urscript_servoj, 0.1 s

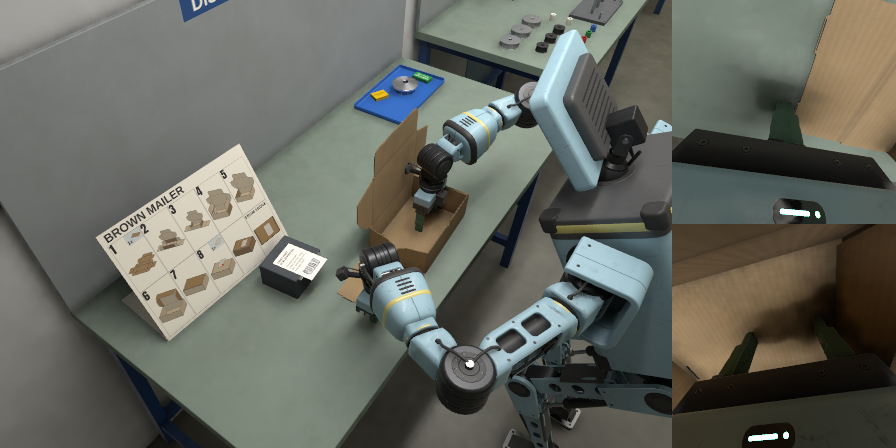R joints 138 -2 -109 74 109 -76 67, 528 64 15, 0 0 -100, 6 -100 0, 79. L joints 124 76 -90 109 89 -90 37, 462 428 12, 1 1 -100, 7 -100 -1, 0. Torso joints 304. Base. Camera 82 1071 1102, 42 -55 -72, -81 -59 -2
servoj([2.4000, -0.0397, -1.9041, 1.2841, 1.9065, -1.3220, 1.1763]) # right
rq_move(71) # right
servoj([2.1559, 1.3341, -1.5646, 1.9091, 1.5578, -1.5748, 0.6444]) # left
rq_move(255) # left
set_torso([0.304])
set_base([0.000, 0.000, 0.0000])

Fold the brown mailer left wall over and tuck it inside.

servoj([2.3800, -0.0437, -1.9165, 1.2769, 1.8991, -1.3089, 1.1721]) # right
rq_move(70) # right
servoj([2.1484, 1.3109, -1.5661, 1.9096, 1.5556, -1.5724, 0.6672]) # left
